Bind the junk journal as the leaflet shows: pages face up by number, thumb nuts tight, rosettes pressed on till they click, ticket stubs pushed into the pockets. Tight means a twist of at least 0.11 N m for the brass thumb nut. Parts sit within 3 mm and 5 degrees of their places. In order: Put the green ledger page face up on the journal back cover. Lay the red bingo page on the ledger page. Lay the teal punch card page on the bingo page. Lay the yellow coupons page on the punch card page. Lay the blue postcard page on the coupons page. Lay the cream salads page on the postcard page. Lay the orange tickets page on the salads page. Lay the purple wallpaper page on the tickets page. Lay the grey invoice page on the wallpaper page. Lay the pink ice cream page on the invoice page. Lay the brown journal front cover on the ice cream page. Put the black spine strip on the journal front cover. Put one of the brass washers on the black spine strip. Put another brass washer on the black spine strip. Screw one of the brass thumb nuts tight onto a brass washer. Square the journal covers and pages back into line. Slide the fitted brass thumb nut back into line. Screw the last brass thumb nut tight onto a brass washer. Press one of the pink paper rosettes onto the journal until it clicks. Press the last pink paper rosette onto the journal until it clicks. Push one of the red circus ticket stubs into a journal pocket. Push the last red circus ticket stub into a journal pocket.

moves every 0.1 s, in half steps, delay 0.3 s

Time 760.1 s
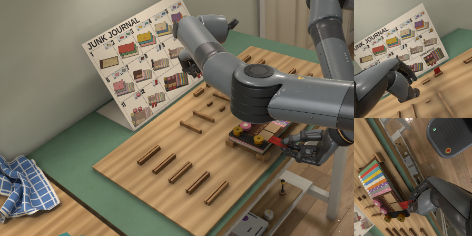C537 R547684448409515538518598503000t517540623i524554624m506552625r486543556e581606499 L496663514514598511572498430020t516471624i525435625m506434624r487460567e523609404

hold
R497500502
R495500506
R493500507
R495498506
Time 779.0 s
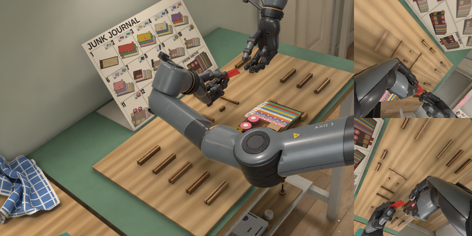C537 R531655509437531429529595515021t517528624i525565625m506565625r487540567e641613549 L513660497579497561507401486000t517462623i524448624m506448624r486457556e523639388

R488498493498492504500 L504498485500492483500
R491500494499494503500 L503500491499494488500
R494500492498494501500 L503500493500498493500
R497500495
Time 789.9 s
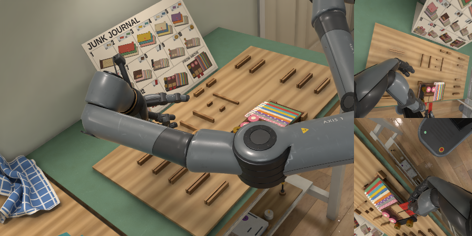C537 R556681453415518549516598492000t517539623i524553625m506553624r486543556e582602501 L480649450590532531541414469083t517503623i528404625m506403625r487460567e520622377

R500500500
R500502500501500502500
R500504500502500503500
R502506499
R502506499502500503500
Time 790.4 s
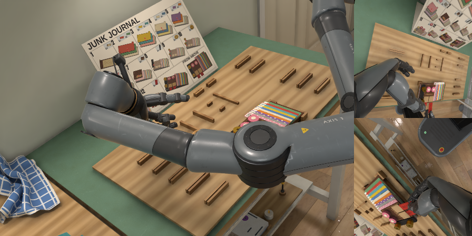C537 R556682453415518549516598492000t517539623i524553625m506553624r486543556e582602501 L480649450590532531541414469083t517503623i528404625m506403625r487460567e520622377

R501508502502500503500
R499506503502498503500
R498504501
R497502502
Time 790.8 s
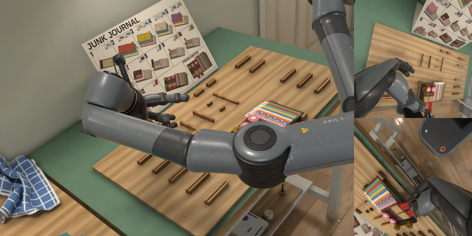C537 R556683453415515550514599494000t517539623i524553625m506553624r486543556e581603499 L480649450590532531541414469083t517503623i528404625m506403625r487460567e520622377

R497500502
R496500505
R496500505
R496500505
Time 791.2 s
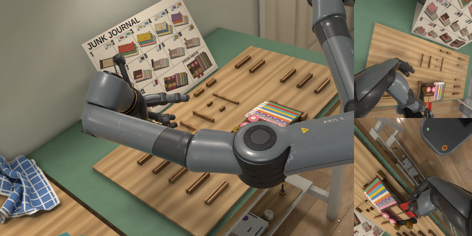C537 R556684453414514549513599495000t517539623i524553625m506553624r486543556e581603499 L480649450590532531541414469083t517503623i528404625m506403625r487460567e520622377

R495500503
R497500502
hold
R499498503
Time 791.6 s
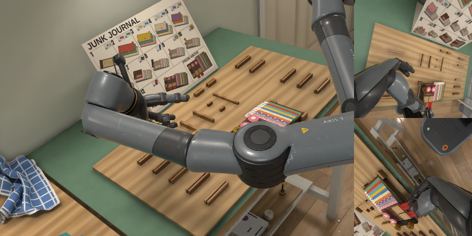C537 R555684454414514549513599495000t517539623i524553625m506553624r486543556e582603500 L480649450590532531541414469083t517503623i528404625m506403625r487460567e520622377

hold
R500500500
hold
hold
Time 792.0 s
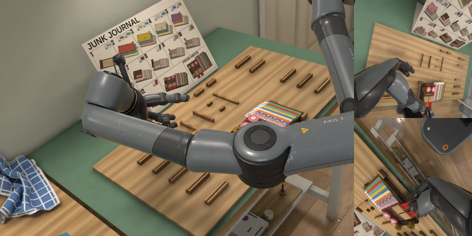C537 R554683455414514549513599495000t517539623i524553625m506553624r486543556e582603501 L480649450590532531541414469083t517503623i528404625m506403625r487460567e520622377

hold
Rt501510497i500494498m500496498
R498500501t501511497m500495498
R498500504
R496500505t501511496i499493497
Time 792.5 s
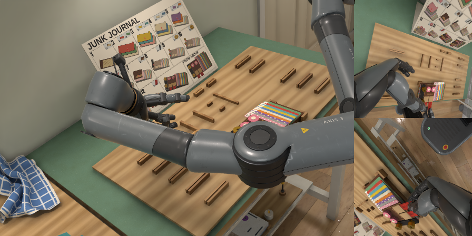C537 R554684455414514549513599495000t517539623i524553625m506553624r486543556e582603500 L480649450590532531541414469083t517503623i528404625m506403625r487460567e520622377

R495500506
R493500507
R493500507
R493500507
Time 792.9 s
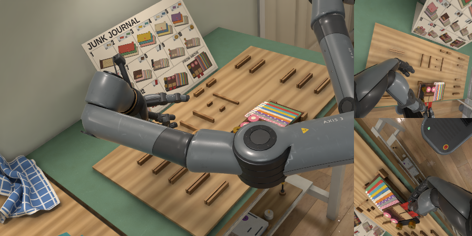C537 R554684455414514549513599495000t517540623i524553625m506553625r486543556e582603501 L480649450590532531541414469083t517503623i528404625m506403625r487460567e520622377

R495500506
R493500505
R492500506
R493500507
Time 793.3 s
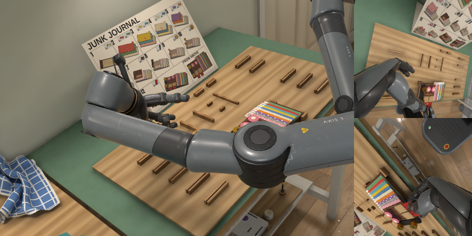C537 R552684457414514549513599495000t517540623i524553625m506552625r486543556e583602503 L480649450590532531541414469083t517503623i528404625m506403625r487460567e520622377

R495500506
R496500505
R496500505
hold
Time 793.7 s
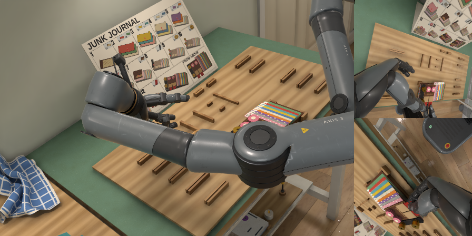C537 R551684458414514549513599495000t517540623i524553625m506552625r486543556e583602504 L480649450590532531541414469083t517503623i528404625m506403625r487460567e520622377

R497498502
hold
R498500501e499494496
R498500501
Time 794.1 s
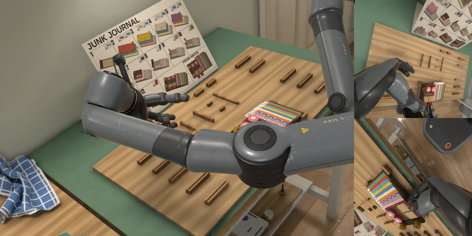C537 R550684459414514549513599495000t517540623i524553625m506552625r486543556e584602504 L480649450590532531541414469083t517503623i528404625m506403625r487460567e520622377

hold
hold
hold
Rt502509497i500495498m500495497
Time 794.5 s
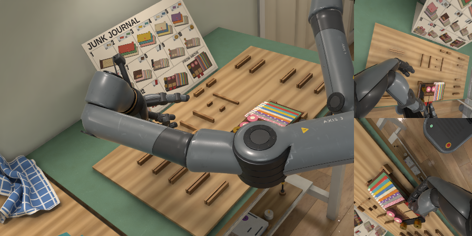C537 R549684459414514549513599495000t516541623i524551624m506552624r486543556e584601504 L480649450590532531541414469083t517503623i528404625m506403625r487460567e520622377

hold
R499500503
R498500504
hold
hold
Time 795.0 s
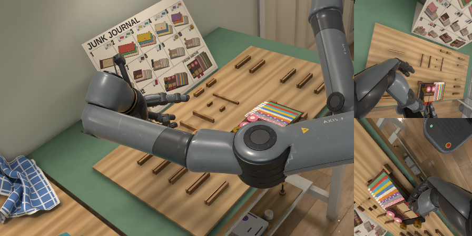C537 R549684459414514549513599495000t517541623i524551624m506551624r486543556e584601504 L480649450590532531541414469083t517503623i528404625m506403625r487460567e520622377

hold
R498500501t501507498i500496499m500497499
Rt501505498i500497499m500498499
R500500500t501504499
R501500497t501503499i500497499m500498499r500500501
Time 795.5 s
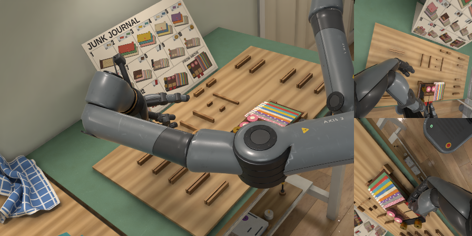C537 R549684460414514549513599495000t517541623i524551624m506551624r486543556e584601504 L480649450590532531541414469083t517503623i528404625m506403625r487460567e520622377

R502500496i500498499
Rt501503499m500499499r500499502
R503500498r500499502
Rr500499502
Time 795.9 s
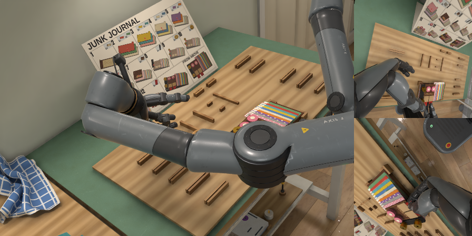C537 R549684459414514549513599495000t517541623i524552624m506551624r486543557e584601504 L480649450590532531541414469083t517503623i528404625m506403625r487460567e520622377

Ri500499500
Rt500502500r500500501
Rr500500501
Rm500499500
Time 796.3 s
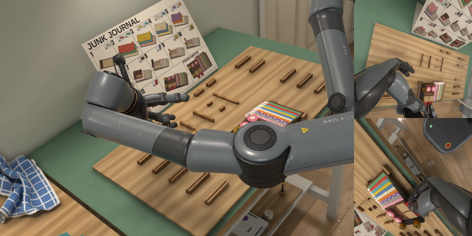C537 R550684459414514549513599495000t517540623i524552624m506552624r487542559e584601504 L480649450590532531541414469083t517503623i528404625m506403625r487460567e520622377

Ri500498499
R502500499t500503499
hold
R503500498
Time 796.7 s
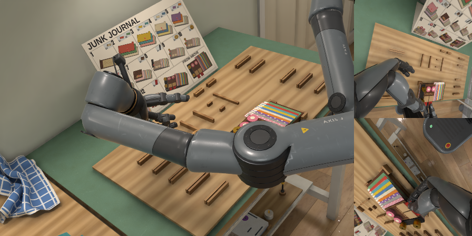C537 R550684459414514549513599495000t517540623i524552625m506552624r487542560e584601504 L480649450590532531541414469083t517503623i528404625m506403625r487460567e520622377

R503500498
R503500498
R503500498
hold
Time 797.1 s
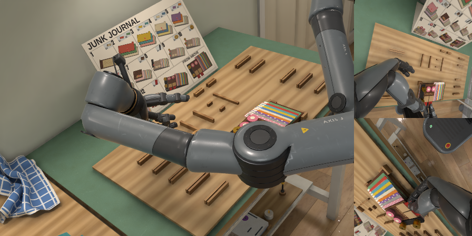C537 R550684459414514549513599495000t517541623i524552624m506552624r487542560e583601503 L480649450590532531541414469083t517503623i528404625m506403625r487460567e520622377

hold
hold
Rt500501500i500499500
Rt500501500i500499500m500499500
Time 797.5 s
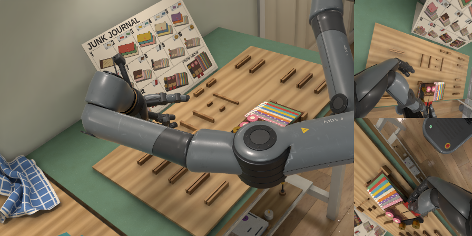C537 R551684458414514549513599495000t517541623i524552624m506552624r487542560e583601503 L480649450590532531541414469083t517503623i528404625m506403625r487460567e520622377

Rt500499500i500501500m500501500
Rt500498500i500502500m500502500
Rt500497500i500503500m500503500
Rt500497500i500503500m500503500
Rt500497500i500505500m500505500r500499502
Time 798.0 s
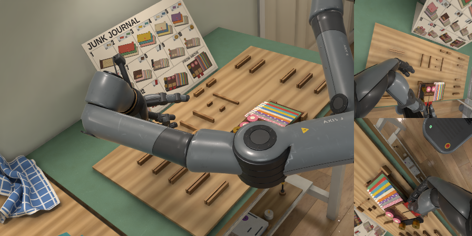C537 R551684458414514549513599495000t517540624i524553625m506553625r487542560e583601503 L480649450590532531541414469083t517503623i528404625m506403625r487460567e520622377

Rt500497500r500499504
Rr500499505
hold
Rr500500503
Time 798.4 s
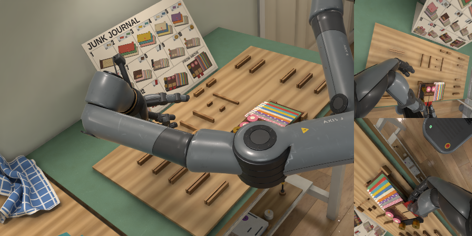C537 R551684458414514549513599495006t516536624i524558625m506558624r487541562e583601503 L480649450590532531541414469083t517503623i528404625m506403625r487460567e520622377

hold
hold
R500498500500504500500
R499498498500508500500
R499500496500512500500
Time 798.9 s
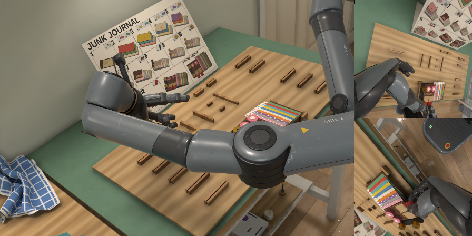C537 R551684458414514549513599495008t516535623i525559625m506559624r487541567e583601503 L480649450590532531541414469083t517503623i528404625m506403625r487460567e520622377

R499500496500516500500
R499500496500518500500
R499500496500518500500
R501500497501514502500
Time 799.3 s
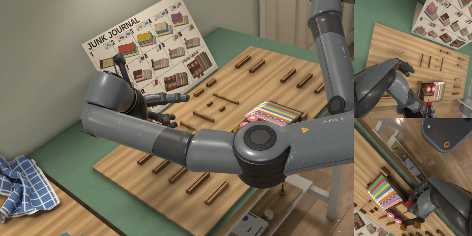C537 R551684458420514558512599493008t516535623i525559625m506559624r487541567e582603501 L480649450590532531541414469083t517503623i528404625m506403625r487460567e520622377

R501500497500508500500
R499500498500504500500
hold
hold
